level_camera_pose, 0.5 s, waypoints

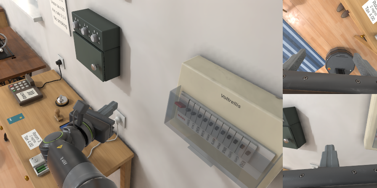R -54 452 480, 48 14 87, 87 1 -49, 0. L -780 707 669, 0 100 0, 100 0 -8, 110. Camera 1801, 4 64 77, 100 -6 0
R487613370548514587587501451000 L305677417500600500600500492110

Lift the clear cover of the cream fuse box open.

R506619348583478552552494415000 L305677417500600500600500493110
